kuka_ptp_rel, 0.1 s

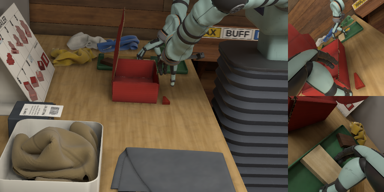R joints 63 70 -108 115 20 -54 123, 403 -289 18, 0 0 -100, 100 1 0, 66, tips 12 0 105, 18 79 105, 4 79 105. L joints 85 60 -115 114 -29 4 109, 373 97 108, -8 -20 -98, -31 93 -17, 62, tips 12 -2 105, 18 -77 105, 3 -76 105. Torso joints 317. Base. Camera 569 1490 645, -8 -91 -40, -100 5 7

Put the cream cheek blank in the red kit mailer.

R: PTP_REL {A1 0.18, A2 -0.09, A3 -0.29, A4 -0.10, A5 -0.13, A6 0.10, A7 0.22}
R: GRIP(66.1)
L: PTP_REL {A1 1.91, A2 -2.58, A3 -2.40, A4 -0.26, A5 0.02, A6 -1.27, A7 0.20}
